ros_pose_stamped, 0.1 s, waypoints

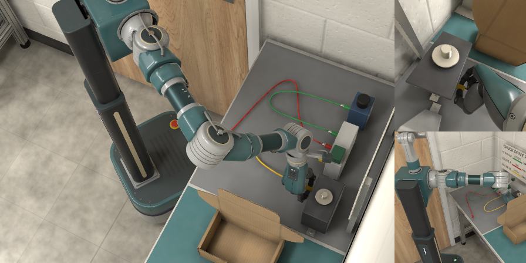R 318 -618 38, 40 -12 -91, -80 -53 -28, 2, tips 18 35 106, 19 58 108, 7 45 63, -10 43 56, -22 42 51. Base. Camera -146 -1154 1845, 13 44 -89, 88 -46 -10
pose: {position: {x: 0.3182, y: -0.6178, z: 0.0380}, orientation: {x: -0.851, y: 0.480, z: -0.206, w: 0.047}}
gripper: {position: 0.0017}
thumb: {thumb_x: 0.0181, thumb_y: 0.0346, thumb_z: 0.1056}
index: {index_x: 0.0189, index_y: 0.0578, index_z: 0.1079}
middle: {middle_x: 0.0067, middle_y: 0.0448, middle_z: 0.0627}
ring: {ring_x: -0.0101, ring_y: 0.0428, ring_z: 0.0558}
little: {little_x: -0.0218, little_y: 0.0416, little_z: 0.0507}
base: {forward: 0.0000, left: 0.0000, turn_left: 0.000}

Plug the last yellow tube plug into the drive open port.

pose: {position: {x: 0.3188, y: -0.6178, z: 0.0382}, orientation: {x: -0.852, y: 0.480, z: -0.206, w: 0.047}}
gripper: {position: 0.0056}
thumb: {thumb_x: 0.0182, thumb_y: 0.0311, thumb_z: 0.1058}
index: {index_x: 0.0182, index_y: 0.0601, index_z: 0.1075}
middle: {middle_x: 0.0067, middle_y: 0.0453, middle_z: 0.0622}
ring: {ring_x: -0.0102, ring_y: 0.0425, ring_z: 0.0556}
little: {little_x: -0.0214, little_y: 0.0416, little_z: 0.0509}
base: {forward: 0.0000, left: 0.0004, turn_left: 0.000}
